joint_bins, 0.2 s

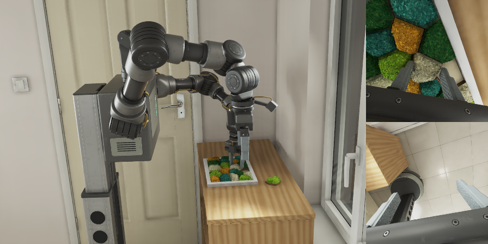R joints -19 143 17 105 -62 44 134, 449 -447 433, 0 0 -100, 0 -100 0, 110. L joints 83 46 -111 98 -64 -8 14, 487 350 36, 0 0 -100, 79 -61 0, 51. Torso joints 766. Base. Camera 344 -1633 895, -6 95 -30, 100 4 -5

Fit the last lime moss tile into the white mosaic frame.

128 128 128 128 128 128 128 255 132 129 129 132 124 130 131 144 128 128 128 128
